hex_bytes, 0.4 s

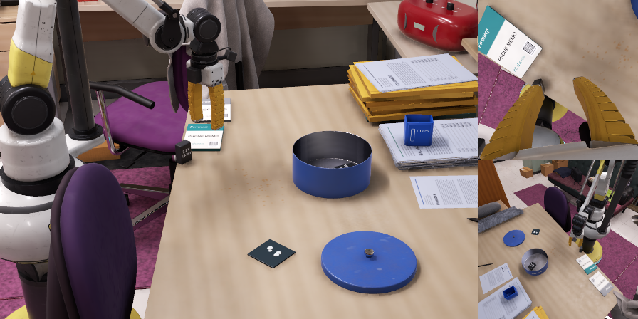R -114 886 1769, -2 100 -2, 72 0 -70, 53. Camera 1007, -2 49 87, 100 3 0

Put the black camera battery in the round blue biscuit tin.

69A5709907E086774086B
